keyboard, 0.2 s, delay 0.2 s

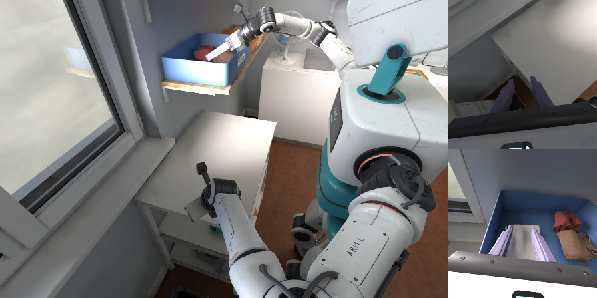R -55 315 958, -76 55 35, 41 0 91, 48. L -100 628 418, -34 85 41, 78 1 63, 44. Base. Camera 1545, -2 66 75, 100 2 0

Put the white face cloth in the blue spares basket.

R> d3 r4 w3 i1 j1
